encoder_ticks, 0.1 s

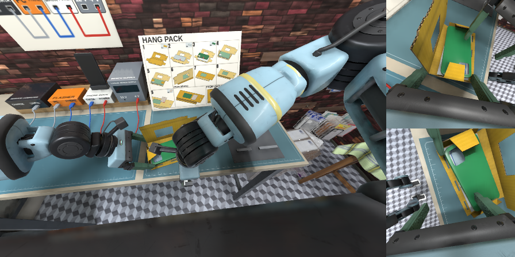R joints 134 12 -115 125 76 -60 26, 366 4 15, 20 14 -97, 98 0 21, 109. L joints 128 58 -122 127 91 -27 -16, 425 128 19, 16 -65 -74, -98 -22 -1, 100. Torso joints 398. Base. Head -6 52. Camera 191 -8 436, 61 -6 -79, -11 -99 0
3574,2185,740,3474,2910,1361,2345,109,3505,2703,662,3489,3089,1743,1865,100,398,0,0,2048,1979,2639

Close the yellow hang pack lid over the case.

3568,2195,748,3462,2956,1368,2311,108,3504,2702,662,3488,3091,1743,1863,98,398,0,0,2048,1979,2638
